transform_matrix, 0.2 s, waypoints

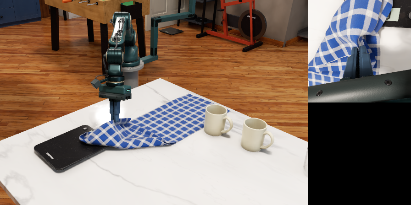R 503 -492 984, 22 -22 -95, -95 -28 -16, 3. Camera 1326 -1128 1613, -62 63 -48, 70 71 2
matrix: 0.228 -0.948 0.220 0.503 -0.936 -0.276 -0.217 -0.492 0.267 -0.156 -0.951 0.984; gripper: 0.003

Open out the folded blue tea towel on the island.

matrix: 0.232 -0.950 0.208 0.502 -0.938 -0.275 -0.212 -0.492 0.259 -0.146 -0.955 0.981; gripper: 0.000
